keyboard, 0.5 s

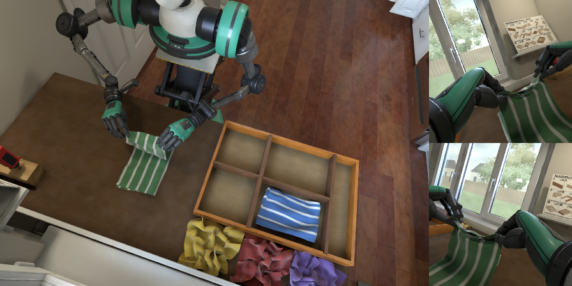R -274 882 500, 40 60 -69, -8 -73 -68, 0, tips 14 41 125, 21 53 126, 3 49 125, -12 47 122, -27 49 109. L -143 883 469, -68 62 -39, 31 73 61, 0, tips 15 -35 126, 21 -49 125, 4 -49 126, -13 -47 122, -28 -48 110. Base. Camera 1764, 6 88 47, 100 -7 0

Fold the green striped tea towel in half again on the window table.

R> a3 f9 s17 i6 l2 L> a3 f9 s17 i6 l2
